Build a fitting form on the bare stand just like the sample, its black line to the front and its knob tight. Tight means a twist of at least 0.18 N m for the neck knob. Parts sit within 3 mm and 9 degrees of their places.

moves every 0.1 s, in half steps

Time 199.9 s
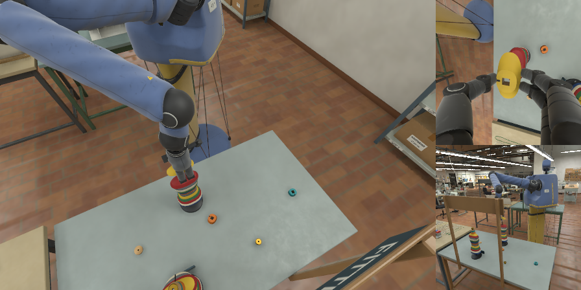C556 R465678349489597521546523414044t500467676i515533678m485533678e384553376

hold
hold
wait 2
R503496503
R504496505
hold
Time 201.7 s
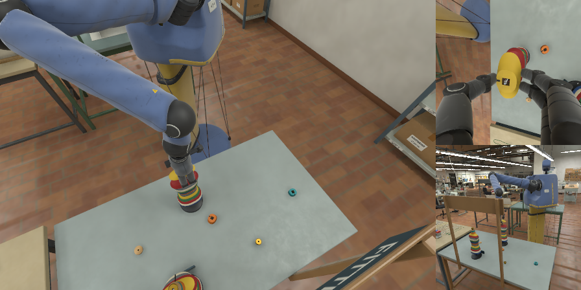C556 R466686349489597520546523414044t500467676i515533678m485533678e386555374

R498504504
R500504503
R500504503
R500506503
R500512503
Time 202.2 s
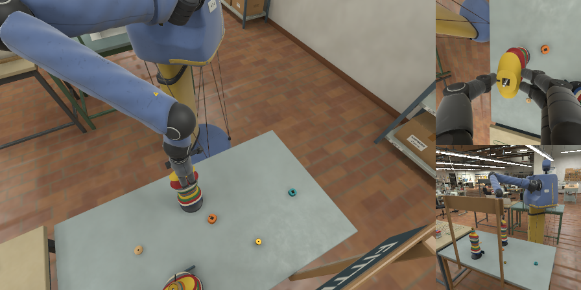C556 R466689349489597520546522414044t500467676i515533678m485533678e386556373

R500520503
R500524503
R500524503
R500522503
R500518503
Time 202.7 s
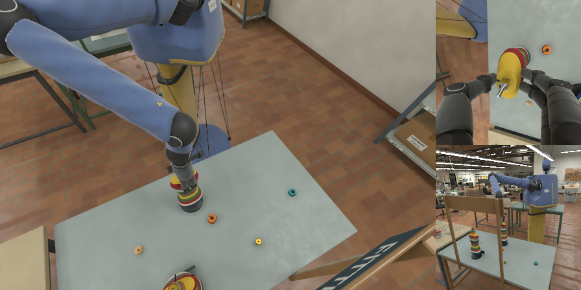C556 R466696349489597520546523414044t500467676i515533678m485533678e389558371

R500514503
R500508503i500487497m500488497
R500502503t500508498i500494499m500494499
Rt500499500i500500501m500500501
Rt500498500i500501500m500501500
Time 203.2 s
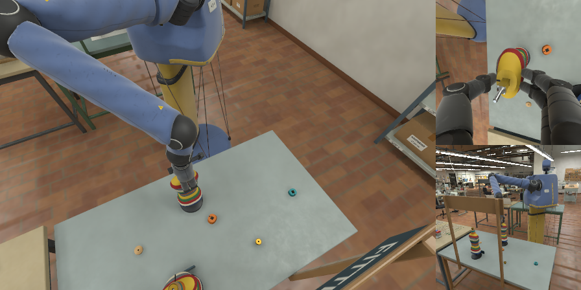C556 R466698349489597519546522414046t500465676i515534679m485535678e389558371

Rt500497500i500502500m500502500
Rt500497500i500503499m500503499
Rt500495500i500505500m500505500
hold
Rm500502500
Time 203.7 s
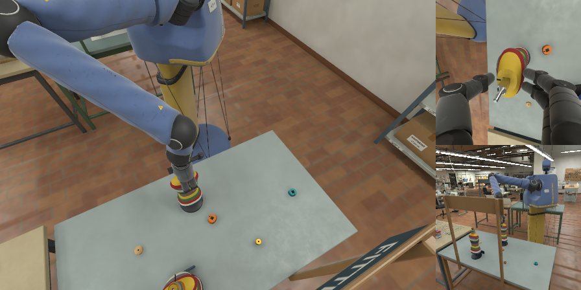C556 R466698349489597519546522414057t500460676i515540678m485539678e389558371

Ri500501500
Rt500499500
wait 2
R500480503t500505500i500495500m500495500
R505462503
R530446501500498500500t500501500i500499500m500499500
R554444496497494500500t500504499i500496499m500497499
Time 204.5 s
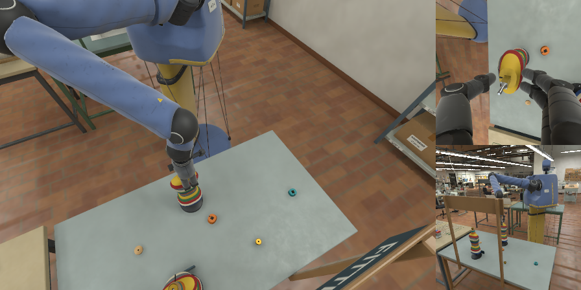C556 R468691349489598519546522414050t500463676i515536678m485536678e389557371

R582470486495488497500t500501500i500499500m500500501
R600506473489484493500t500504500i500496500m500497500e558550454
R597538457488480492500t500507499i500494499m500494499
R582560449487478490500t500499500i500501500m500499500
R558580448488478492500i500502500
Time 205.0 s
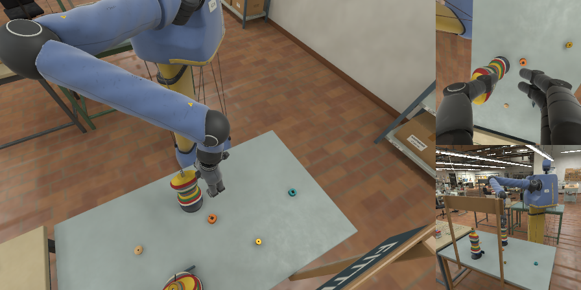C556 R492695339493599509560512421041t500468676i515531678m485532677e403568361

R538590452491476492500t500496501
R519600455492476494500
R506608461493478495500m500501500
R494614471496478495500
R486616480495478494500
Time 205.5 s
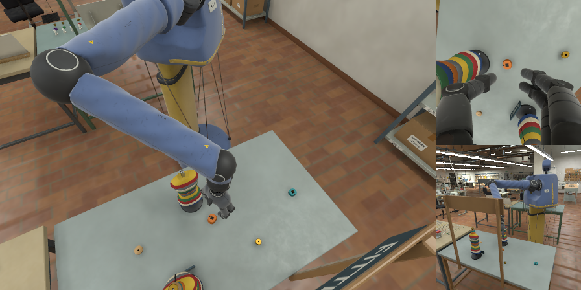C556 R498725327495600504577506436047t500464677i515534678m485534678e416579354

R479616494494480492500
R474612509494482492500
R476598515493488495500
R480582514495494497500
R486556509497496497500
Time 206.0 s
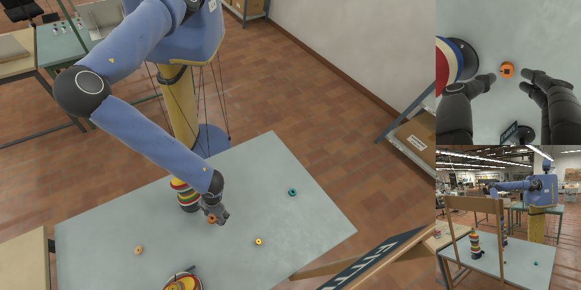C556 R494754327499600500585501447047t500464677i515534678m485534678e423587351

R491532505
R495512504
hold
hold
hold
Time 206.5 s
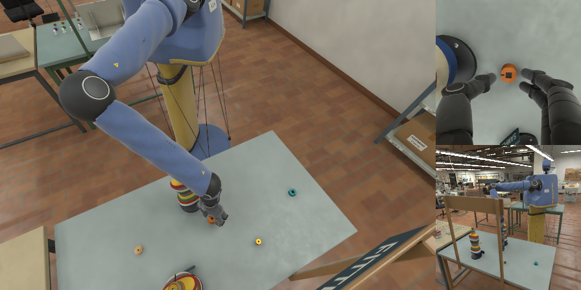C556 R493759327500600500585500448047t500464677i515534678m485534678e424589351

R498498501
hold
hold
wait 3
R497496503
hold
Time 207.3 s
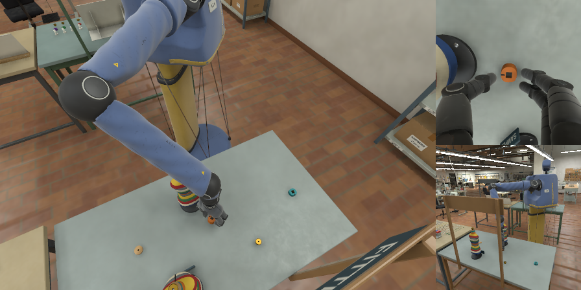C556 R492759327500600500585500448047t500464677i515534678m485534678e424589351

hold
R498496501
hold
R498498501
R501510502
R501520502
R501524502
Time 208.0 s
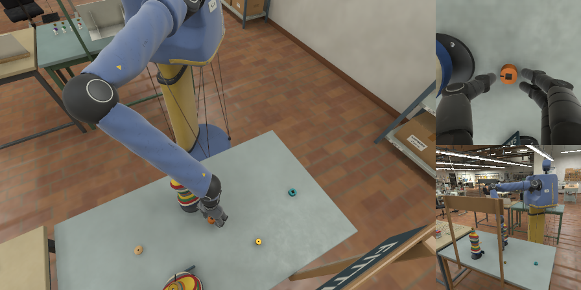C556 R492762327500600500585500448047t500464677i515534678m485534678e426591350

R501522502500500500500
R500516503
R498508501t500504500i500496500m500496500
Rt500512500i500488500m500488500
Rt500512500m500488500
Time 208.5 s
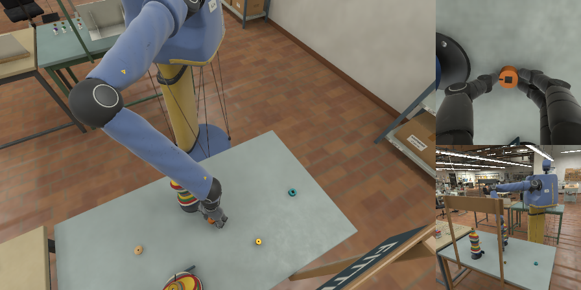C556 R493766327500600500585500448034t500471677i515528678m485528678e427594350

Ri500493500m500493500
Rt500505498i500498499m500497499
Rt500510496i500493497m500493497
Rt500514494i500490496m500490496
R500494503
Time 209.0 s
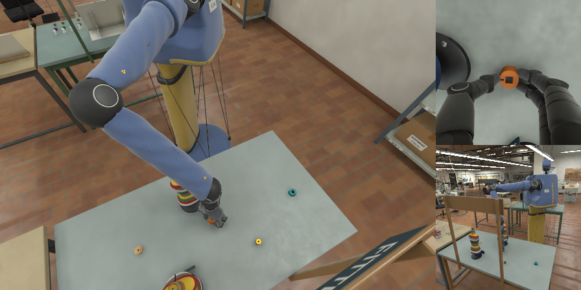C556 R493766327500600500585500448031t500473676i515527678m485527678e427594350

R500488503t500515495i500487496m500488496
R498476501
R500458500
R503426495500504500500
R507398489500508500500e462464511
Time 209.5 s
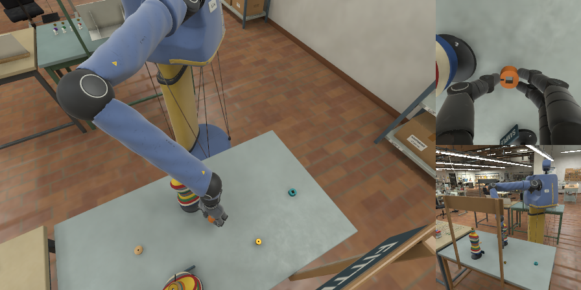C556 R493754325500600500584500446031t500474676i515527678m485527678e424588351

R510382487500514500500e458462515
R512366487500520500500
R503370497501522502500
R498378510501522502500
R493374519503524500500
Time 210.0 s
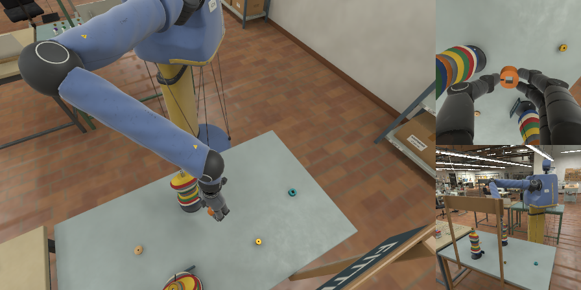C556 R495720325500600499573500431031t500474676i515527678m485527678e410574357

R486374527503522500500
R479378534501522502500
R470384541501524502500e444460536
R462390545503524500500
R453394547503522500500
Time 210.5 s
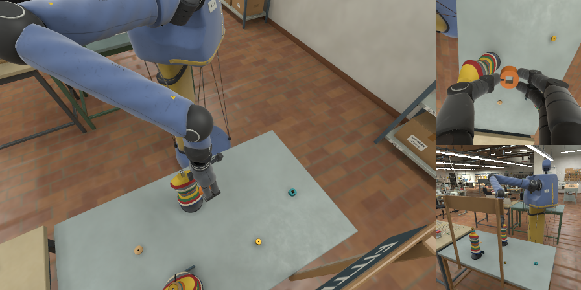C556 R486688335501600500556499417031t500474676i515527678m485527678e393560367

R440404550501518502500
R430418554501516502500
R425448553503512500500e435464563
R426478549
R446500535
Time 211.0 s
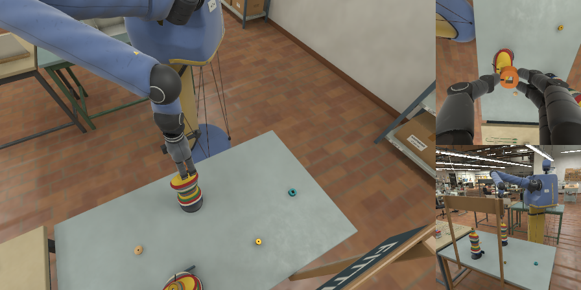C556 R467673348500600500547499412031t500474676i515527678m485527678e375548385

R470506523
R491506511
R501500504501500502500
R503498503
hold
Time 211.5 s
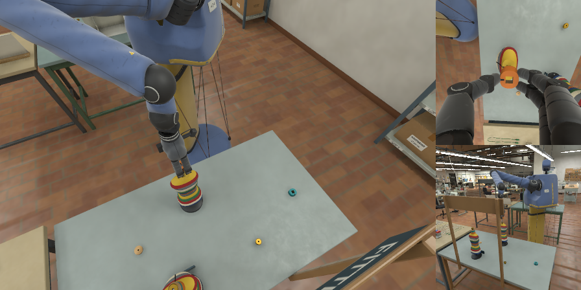C556 R465675350500600500547500412031t500474676i515527678m485527678e372546388

hold
hold
hold
hold
R504498502
hold
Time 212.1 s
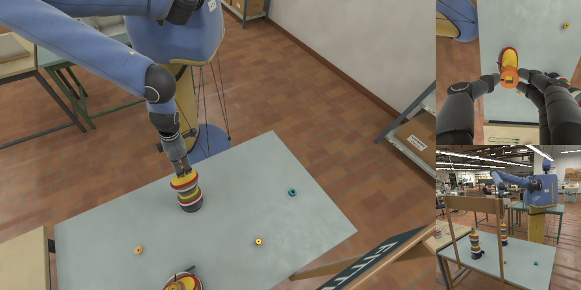C556 R465675350500600501547501412031t500474676i515527678m485527678e373546388

hold
R500498503
hold
R500506503497502500500
R498520504496504498500
R498530507497504500500
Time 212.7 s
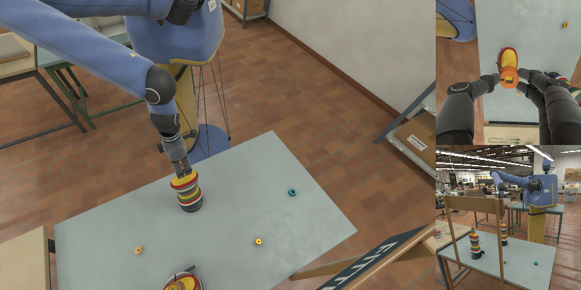C556 R465677350500600499546499411031t500474676i515527678m485527678e372547388

R501530504
R501526502
R501518502
R500512503
R500508503
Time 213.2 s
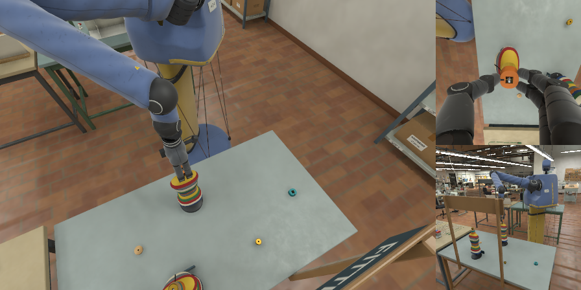C556 R465685350500600499545499411031t500474676i515527678m485527678e374549385

R500510503
R500516503
R500522503
R503526503
R503522503
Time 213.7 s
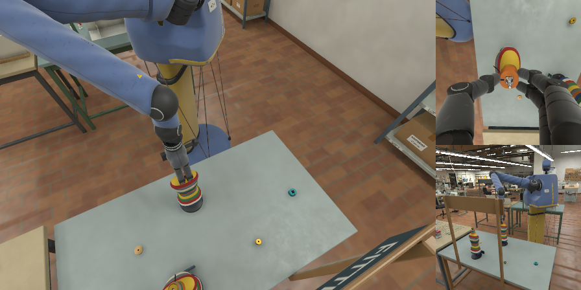C556 R465690350500600499545499411031t500474676i515527678m485527678e376551383

R500512503
R500504503t500507498i500493498m500494498
Rt500501500i500499500m500499500
Rt500499500i500502500m500501500
Rt500498500i500503500m500503500
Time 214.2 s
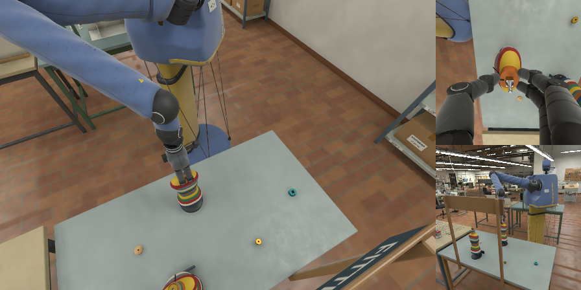C556 R465692350500600499545499411033t500472677i515528678m485528678e376551382

Rt500497500i500504500m500504500
Rt500492500i500507500m500508500
Rt500492500m500506500
hold
hold
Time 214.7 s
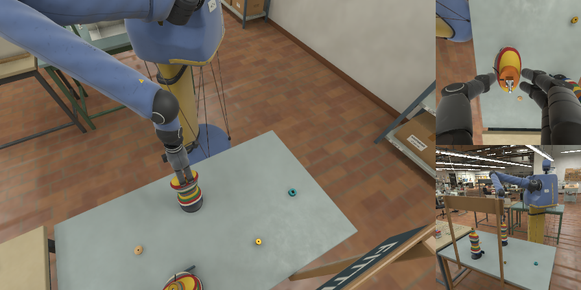C556 R465692350500600499545499411050t500463677i515535678m485535678e376551382

hold
hold
hold
R505480503t500502500i500499500m500498500
R517460504499498498500t500506499i500495499m500495499
R545444509500492500500t500502500i500498500m500498500
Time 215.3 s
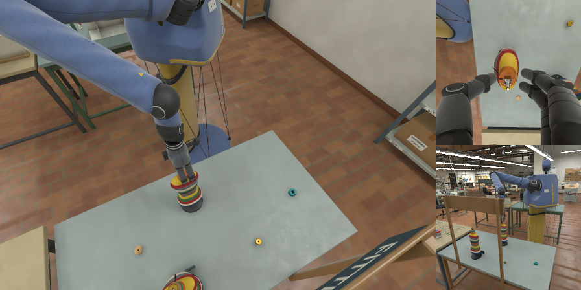C556 R467687350501600498546498411045t500466676i515533678m485533678e376550383

R576436512500484500500t500507499i500494499m500494499
R601444511498468501500t500499500i500500501m500500501e554526449
R614458514501454502500m500501500e571540435
R615482513501442502500e580548430
R613504512501434502500e587556429
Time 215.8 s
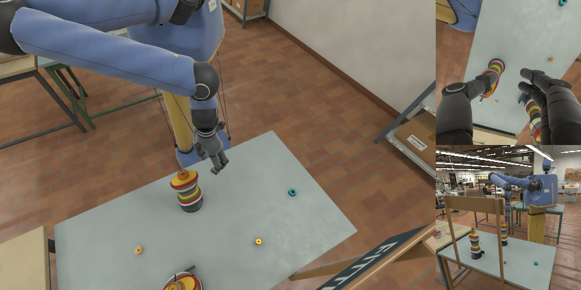C556 R496676353501600499578498437044t500466676i515533679m485533678e390557370

R605520513501432502500e588564434
R597530512500434500500
R590540513500434500500
R584548516500434500500
R583552511499434498500
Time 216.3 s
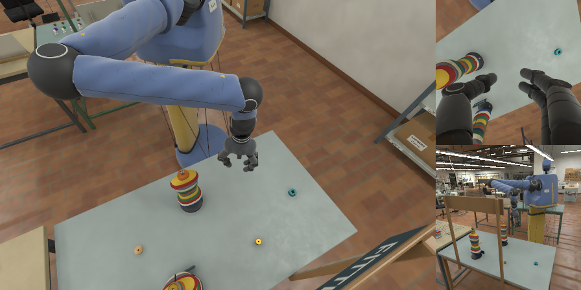C556 R522688356501600501600499498045t500466676i515533679m485533678e415575355

R580554508497434500500
R580556505497434500500
R580558505499434498500
R576558506499434498500
R575556508499432498500
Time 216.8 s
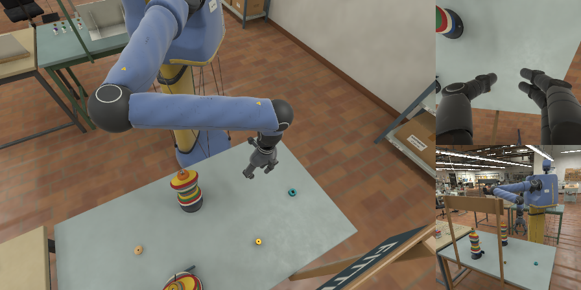C556 R545705357500600501581499559045t500466676i515533679m485533678e438596348

R576556509497432500500
R577558511497434500500
R579558509499434498500e577560501
R579558507499434498500
R579558507497434497500
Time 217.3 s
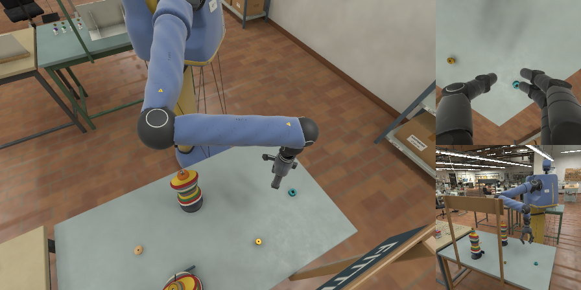C556 R567722359500600502529498596045t500466676i515533679m485533678e460615347

R576562509497434497500e579542509
R579564509497434497500e586536511
R583564508496436498500e588542517
R582572507497446497500
R578576502499458498500
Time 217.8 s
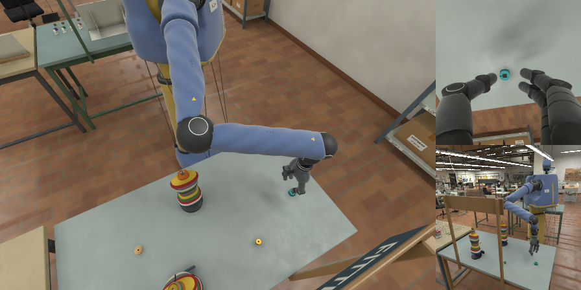C556 R590742361499600502471498596045t500466676i515533679m485533678e484628352

R558578501499472498500e571528522
R538572502497486497500e551518517
R518550500e526518512
R503530503
R497514503
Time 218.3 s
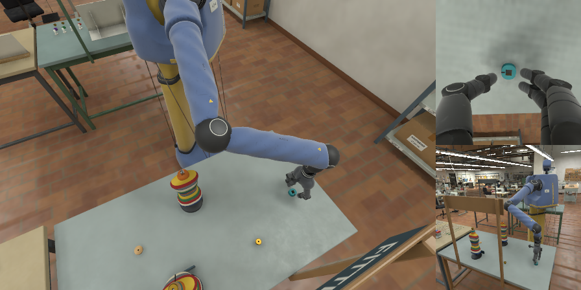C556 R598758361499600501461499592045t500466676i515533679m485533678e497634356

hold
hold
hold
hold
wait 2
R496494501
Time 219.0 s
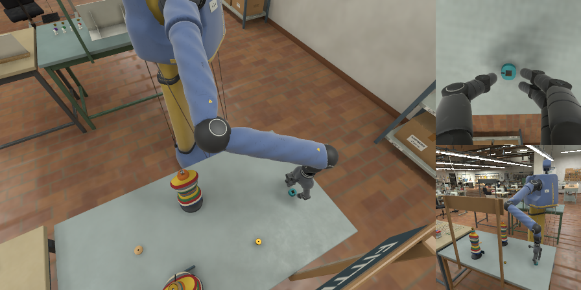C556 R598758361500600501462499592045t500466676i515533679m485533678e496634356

hold
hold
hold
R497510503
R497522503497500500500
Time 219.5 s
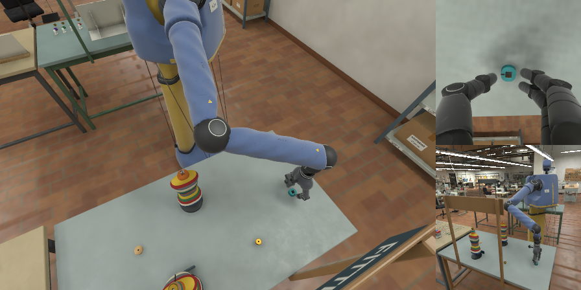C556 R597760361500600501462499592045t500466676i515533679m485533678e496635356

R497526503
R497524503
R497518503
R498508501t500503500i500495499m500496500
R498500501t500511500i500487499m500489500
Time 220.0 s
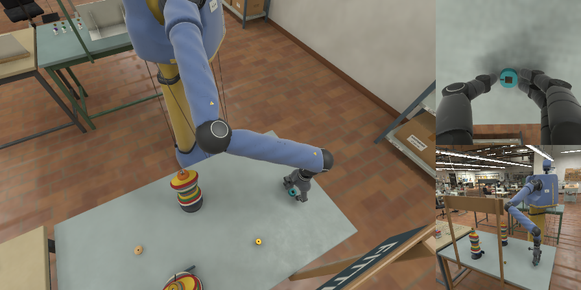C556 R597766361500600500462500592041t500467676i515530678m485531678e497638358

Rm500489500
Rt500511500i500490500m500489500
Rt500502499i500499499m500499499
Rt500507497i500495498m500495498
Rt500513495i500491496m500491496
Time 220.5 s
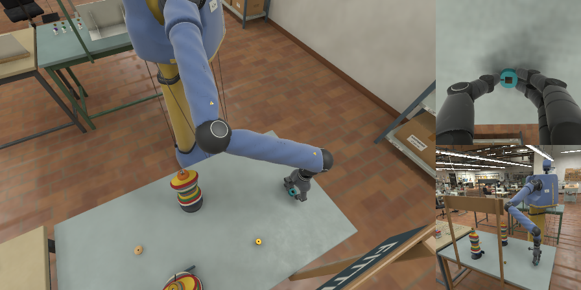C556 R597766361500600500462500592029t500473676i515524678m485525678e497638358

Rt500514495i500489496m500489496
Rt500514495i500488496m500488496
Ri500489497m500489497
R498492504
R497478503
R493462504
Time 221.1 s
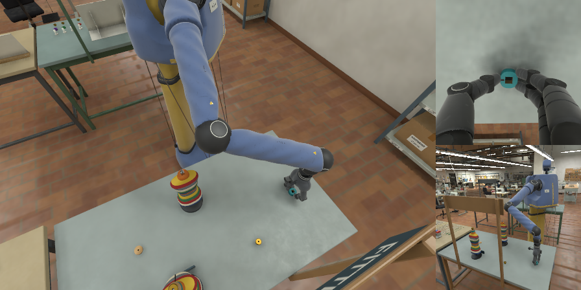C556 R597764361500600500462500592028t500474676i515523678m485525678e496637357

R479434502500508500500
R459410501500516500500
R439398496501532502500
R426396497501546502500e430442473
R422404498501558502500e431432474
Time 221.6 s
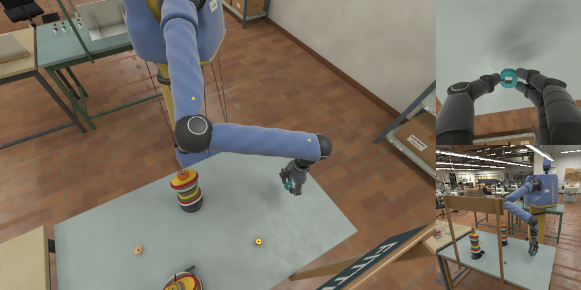C556 R584741360501600499484501599028t500474676i515523678m485525678e481624350

R423416499501564502500e431436480
R425424501501566502500
R425430501501568502500
R425432498504568502500
R424430496504568502500
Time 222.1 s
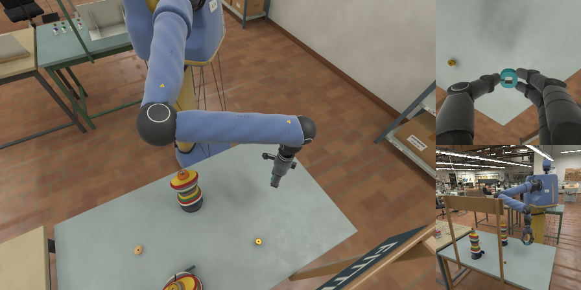C556 R564720359501600499546500589028t500474676i515523678m485525678e459609346

R424430496501568502500
R421430496501568502500
R419434497501568502500
R419436497501568502500
R418440496501566502500
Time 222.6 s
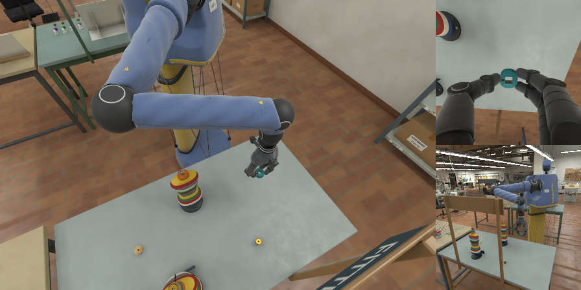C556 R542703357500600499590500543028t500474676i515523678m485525678e437595348

R416440497503566500500
R416440500503568500500
R415442501501568502500
R415446499501568502500
R412452495501566502500
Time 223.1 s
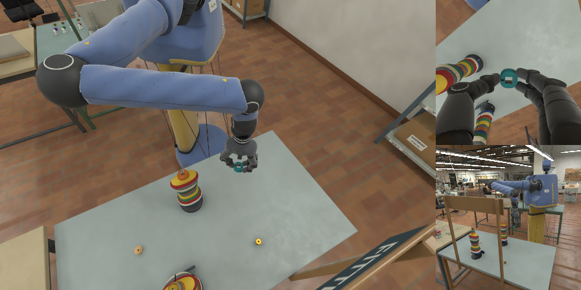C556 R519687356500600499598500479028t500474676i515523678m485525678e413579355

R411456494501566502500e414454541
R408456494501566502500
R400460493503566500500
R393464488500564500500
R389468486500554500500e408454570
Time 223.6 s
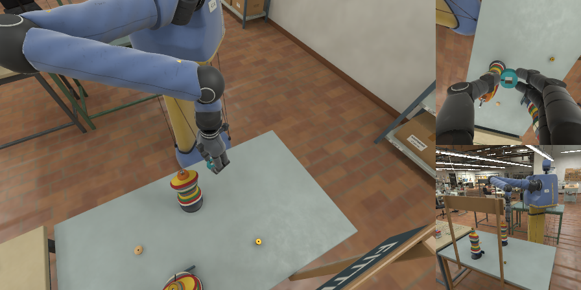C556 R492677353500600500566500425028t500474676i515523678m485525678e388565369

R386474486501542502500e412462572
R394486490501526502500e422468569
R413496493500512500500e444472558
R442504497500504500500e470464539
R466506497e492456522
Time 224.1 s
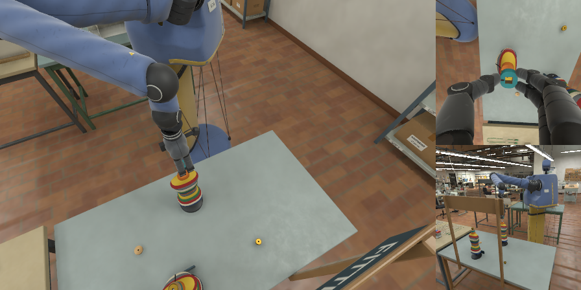C556 R466674350500600500547500412028t500474676i515523678m485525678e370555387

R487504498e505472506
hold
hold
hold
hold
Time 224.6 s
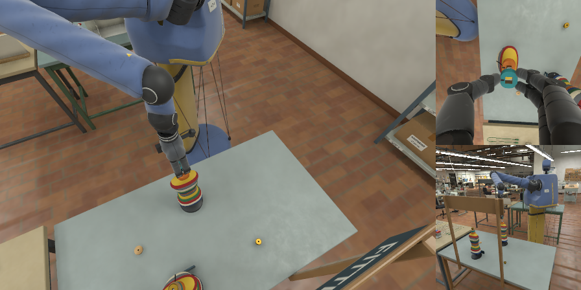C556 R464675349500600500547500412028t500474676i515523678m485525678e370551388

R501496504
hold
R504498505
R505498503
hold
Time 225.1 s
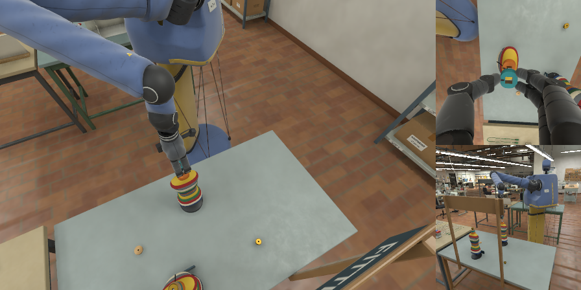C556 R464675350500600500548500412028t500474676i515523678m485525678e370551388

hold
hold
R501502504500502500500
R505514506499504498500
R507524505
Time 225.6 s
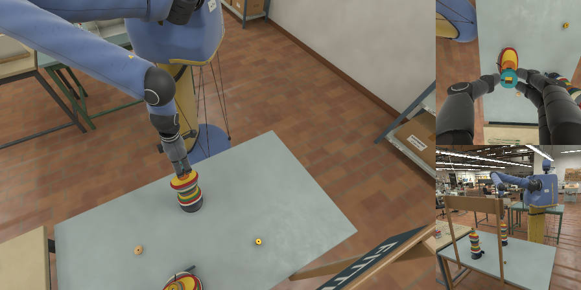C556 R465677350501600500546500411028t500474676i515523678m485525678e370552387

R504528505499502498500
R500526503
R500518503
R500512503
R500510503
